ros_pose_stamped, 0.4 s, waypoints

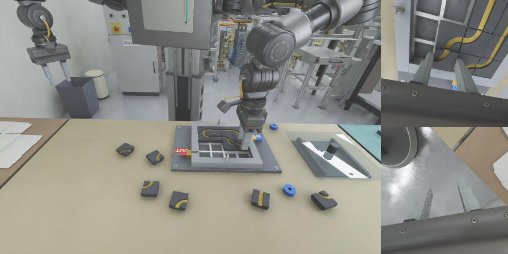R 405 -340 994, 0 0 -100, 94 -33 0, 45. L 440 364 896, 0 0 -100, -96 -28 0, 38. Base. Camera 924 325 1265, -79 -22 -57, -28 96 2
right_pose: {position: {x: 0.4050, y: -0.3396, z: 0.9940}, orientation: {x: 0.816, y: 0.578, z: 0.000, w: 0.000}}
right_gripper: {position: 0.0451}
left_pose: {position: {x: 0.4396, y: 0.3640, z: 0.8960}, orientation: {x: 0.800, y: -0.601, z: 0.001, w: 0.002}}
left_gripper: {position: 0.0381}
base: {forward: 0.0000, left: 0.0000, turn_left: 0.000}

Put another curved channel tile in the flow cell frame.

right_pose: {position: {x: 0.4052, y: -0.3397, z: 0.9939}, orientation: {x: 0.816, y: 0.578, z: -0.001, w: 0.000}}
left_pose: {position: {x: 0.4397, y: 0.3642, z: 0.8943}, orientation: {x: 0.799, y: -0.601, z: 0.001, w: 0.002}}
left_gripper: {position: 0.0531}
base: {forward: 0.0001, left: 0.0000, turn_left: -0.001}
